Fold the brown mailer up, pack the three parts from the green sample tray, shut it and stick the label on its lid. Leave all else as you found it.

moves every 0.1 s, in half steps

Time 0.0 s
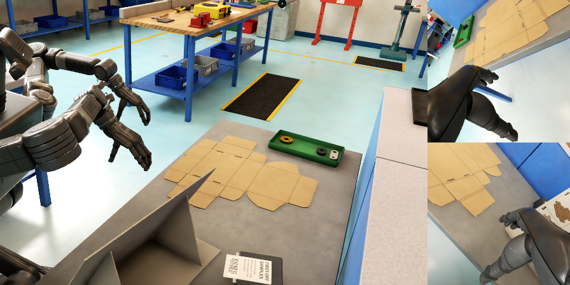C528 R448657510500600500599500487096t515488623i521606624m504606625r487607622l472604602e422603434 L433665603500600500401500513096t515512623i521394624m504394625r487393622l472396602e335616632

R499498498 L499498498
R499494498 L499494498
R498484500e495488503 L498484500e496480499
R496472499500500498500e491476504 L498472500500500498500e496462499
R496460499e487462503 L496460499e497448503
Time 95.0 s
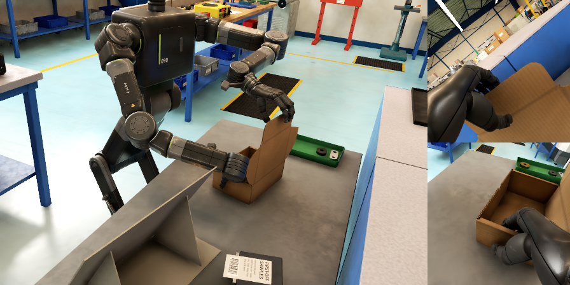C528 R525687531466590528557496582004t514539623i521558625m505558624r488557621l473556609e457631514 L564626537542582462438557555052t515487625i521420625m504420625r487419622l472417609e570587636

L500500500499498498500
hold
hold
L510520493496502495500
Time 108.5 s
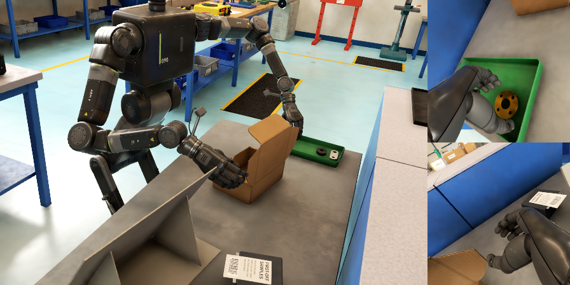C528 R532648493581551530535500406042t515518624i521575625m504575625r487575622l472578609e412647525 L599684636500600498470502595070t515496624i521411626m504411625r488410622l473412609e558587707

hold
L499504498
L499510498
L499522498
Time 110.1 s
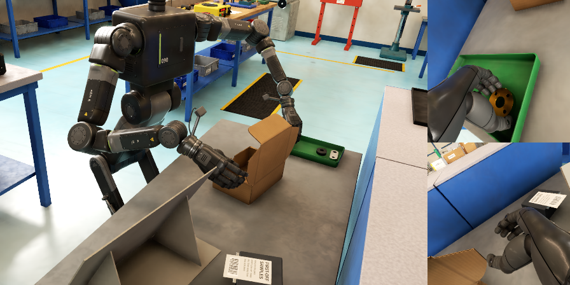C528 R532648493581551530535500406042t515518624i521575625m504575625r487575622l472578609e412647525 L599689636500600498470502595055t515489624i521418625m504420626r488419622l473416611e559590706

Li500505500m500501500r500505500
Li500505500r500505500
Li500505500m500499500r500506500
L498498501t500488499m500504499
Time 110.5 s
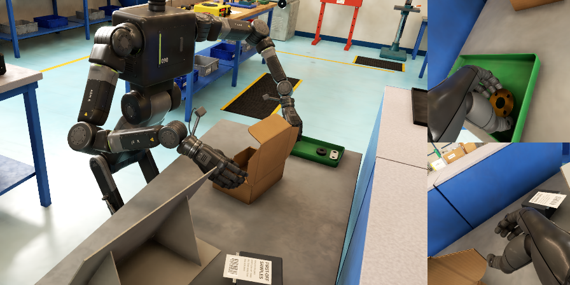C528 R532648493581551530535500406042t515518624i521575625m504575625r487575622l472578609e412647525 L599689635500600498470502595054t515491624i521422625m504421626r488425622l472410609e559590706

Lt501475496i500510498m500507498l500501500
Lt502465493i499515497m500510498
L499496498t502468494i499516497
L499486498t502468493i499519496m500512497r500502500l500502501
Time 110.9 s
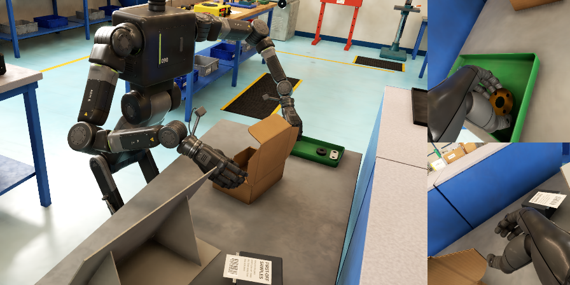C528 R532648493581551530535500406042t515518624i521575625m504575625r487575622l472578609e412647525 L599689636500600498470502595050t515486624i521422625m504421625r488427622l473411609e559590706

L499472498m501513497
L499456498
L499444498r500505499l500499500
L497458500
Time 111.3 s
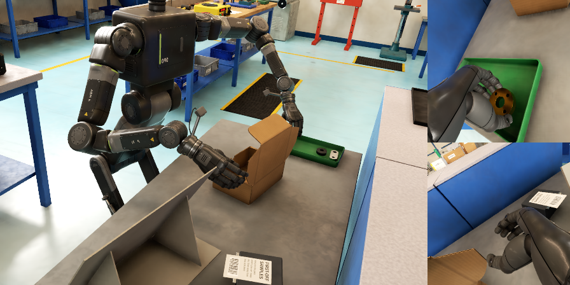C528 R532648493581551530535500406042t515518624i521575625m504575625r487575622l472578609e412647525 L599683636500600498470502595050t516487625i521422625m504421625r488429622l472413610e558586708

Lr500503499
Lr500500499
hold
Lr500501500
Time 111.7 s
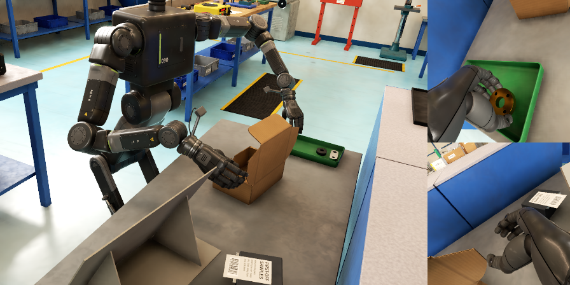C528 R532648493581551530535500406042t515518624i521575625m504575625r487575622l472578609e412647525 L599680636500600498470502595050t516487625i521422625m504422625r487429621l472412610e557585709

Lr500503500
L497492492
L481476464498500501500
L462458431497498502500r501500500e509492488
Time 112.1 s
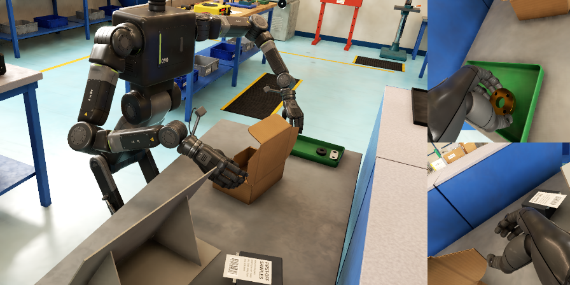C528 R532648493581551530535500406042t515518624i521575625m504575625r487575622l472578609e412647525 L598679634500600497469502595050t516487625i521422625m504422625r487430622l472412610e557584709

L449452411e512494483
L445454406498498501500
L441458404
L441462404t501468492r500502499
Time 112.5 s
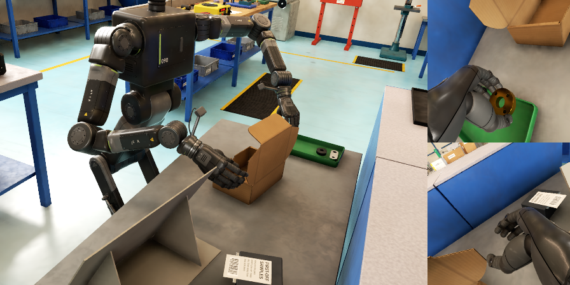C528 R532648493581551530535500406042t515518624i521575625m504575625r487575622l472578609e412647525 L587671616499600496469503595050t516487625i521422625m504422625r488429622l472412610e561583704

L440468405500498500500
L439472404
L436476403498496501500
L437480405e530518423
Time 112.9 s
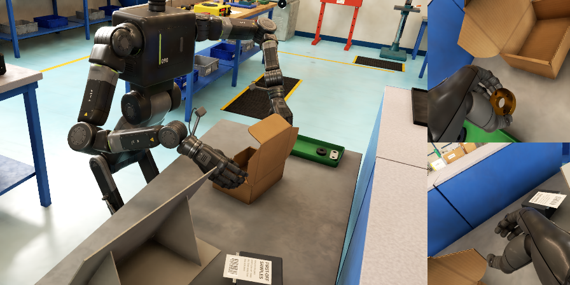C528 R532648493581551530535500406042t515518624i521575625m504575625r487575622l472578609e412647525 L575666597499600496467503595050t516487624i521422625m504421625r488430621l472412610e566586693

L435484406500498500500e530516416
L436488403502498499500e528518407
L434494404e522522399
L434496404500498500500
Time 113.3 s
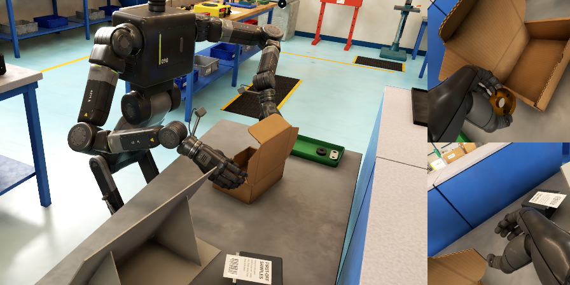C528 R532648493581551530535500406042t515518624i521575625m504575625r487575622l472578609e412647525 L563664578499600497466503594050t516487624i521422625m504421625r488430621l472412610e572590675

L434504407500498500500
L435512409502498499500
L435520409502498499500
L435528409502496499500e482538389
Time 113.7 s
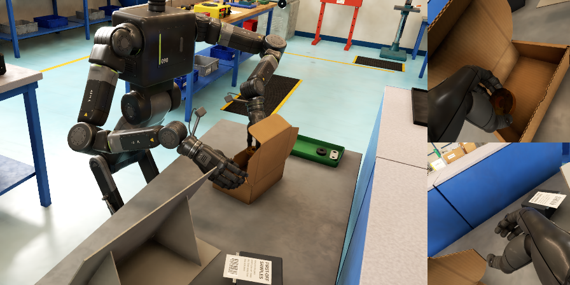C528 R532648493581551530535500406042t515518624i521575625m504575625r487575622l472578609e412647525 L550667559499600498465501594050t516487624i521422625m504422625r488430621l472412610e572597654

L438538414e473540393
L440550420499496498500e465544399
L446562428
L451570437498496497500
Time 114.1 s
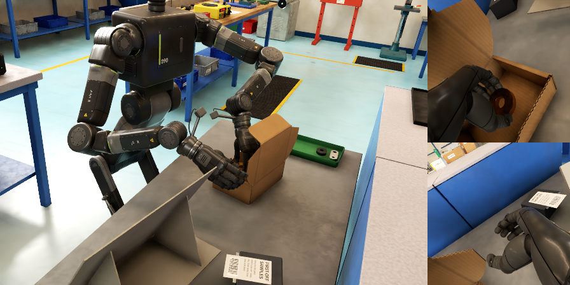C528 R532648492581551530535500406042t515518624i521575625m504575625r487575622l472578609e412647525 L539677543499600499462501593050t516487624i521422625m504422625r488430621l472412610e566605634

L470564463
L488552487
L502536503
L501524504500500500500t500476496i499514498m500510498
